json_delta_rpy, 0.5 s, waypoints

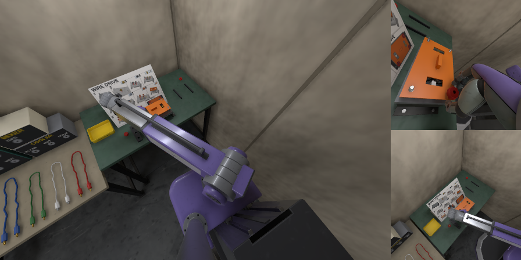R 612 206 127, -1 0 -100, -31 -95 1, 39, tips 16 20 122, 24 73 123, 6 73 123, -8 32 78, -18 33 70. Base. Camera 16 141 826, 45 -23 -86, -46 -89 0

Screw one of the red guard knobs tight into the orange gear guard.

{"arm": {"position": {"x": -0.2, "y": 0.7, "z": -1.7}, "rotation": {"roll": 0.2, "pitch": -0.1, "yaw": 3.1}, "grip": 0.39, "thumb": {"thumb_x": -1.5, "thumb_y": 2.3, "thumb_z": -0.1}, "index": {"index_x": 0.1, "index_y": 0.1, "index_z": 0.0}, "middle": {"middle_x": 0.0, "middle_y": -0.3, "middle_z": 0.2}, "ring": {"ring_x": -0.3, "ring_y": -0.5, "ring_z": -1.0}, "little": {"little_x": 0.2, "little_y": 0.2, "little_z": -0.1}}, "base": {"forward": -0.1, "left": -0.1, "turn_left": 0.0}}
